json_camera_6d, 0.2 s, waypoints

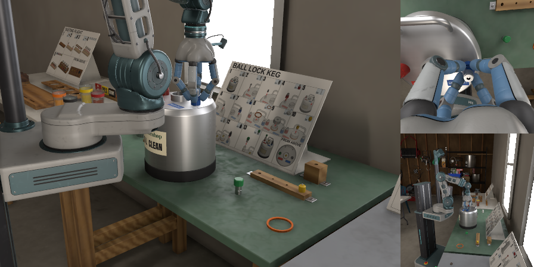R -14 -107 1207, -1 94 34, -14 33 -93, 19, tips 0 -17 156, 20 0 157, 0 21 157, -17 0 157. Base. Camera 554, 1 -94 -34
{"arm": {"position": [-0.014, -0.107, 1.207], "rotation": [0.991, 0.054, -0.125, -0.136, 0.334, -0.933], "gripper": 0.019, "thumb": [0.000, -0.017, 0.156], "index": [0.020, 0.000, 0.157], "middle": [0.000, 0.021, 0.157], "ring": [-0.017, 0.000, 0.157]}, "base": [0.000, 0.000, 0.000]}

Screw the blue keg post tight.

{"arm": {"position": [-0.013, -0.107, 1.208], "rotation": [0.985, 0.065, -0.162, -0.174, 0.331, -0.927], "gripper": 0.026, "thumb": [0.000, -0.022, 0.156], "index": [0.024, 0.000, 0.157], "middle": [0.000, 0.025, 0.157], "ring": [-0.022, 0.000, 0.157]}, "base": [0.000, 0.000, 0.000]}
